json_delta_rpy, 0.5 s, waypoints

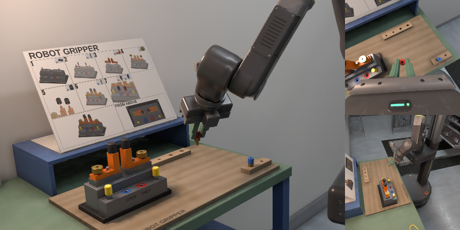R 473 161 1013, 49 -37 -79, -60 -80 1, 15. Base. Camera -28 998 1308, 55 -80 -25, -83 -55 -6

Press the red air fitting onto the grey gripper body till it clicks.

{"arm": {"position": {"x": 61.0, "y": 125.4, "z": -23.3}, "rotation": {"roll": 0.2, "pitch": -0.2, "yaw": 20.0}, "grip": 0.00}}
